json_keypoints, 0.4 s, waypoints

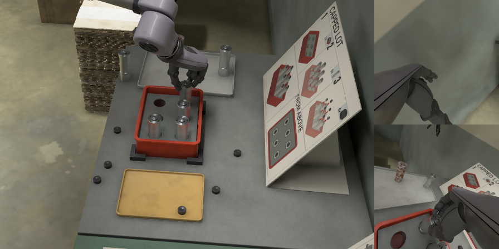R 428 -369 932, 0 0 -100, 64 77 0, 25, tips 15 26 124, 22 65 125, 5 66 126, -12 43 56, -28 40 51. L 592 425 1036, 0 0 -100, -100 0 0, 96, tips 15 12 123, 26 -105 124, 5 -106 125, -16 -106 122, -40 -102 103. Base. Camera 647 -1364 1751, -15 71 -69, 97 24 4
{"right": {"points": [427.6, -369.0, 1051.9, 413.6, -386.2, 931.9, 442.1, -351.8, 932.0], "thumb": [15.2, 25.7, 124.3], "index": [22.0, 64.6, 125.2], "middle": [5.0, 66.0, 125.9], "ring": [-11.8, 42.6, 55.6], "little": [-27.7, 40.0, 50.8]}, "left": {"points": [592.2, 425.1, 1155.6, 534.2, 425.1, 1035.6, 650.2, 425.1, 1035.6], "thumb": [15.0, 12.0, 123.1], "index": [25.9, -105.4, 124.4], "middle": [5.0, -106.2, 125.3], "ring": [-16.1, -106.3, 121.7], "little": [-39.7, -102.0, 103.2]}, "base": [0.0, 0.0, 0.000]}

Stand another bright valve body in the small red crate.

{"right": {"points": [428.4, -371.2, 1043.9, 418.4, -382.7, 923.9, 438.2, -359.1, 924.0], "thumb": [18.0, 53.1, 115.2], "index": [21.1, 51.9, 120.9], "middle": [5.0, 51.0, 119.7], "ring": [-11.6, 42.7, 55.5], "little": [-27.3, 39.2, 51.5]}, "left": {"points": [592.4, 424.8, 1155.6, 534.4, 424.7, 1035.6, 650.4, 424.8, 1035.6]}, "base": [0.2, -0.5, 0.000]}
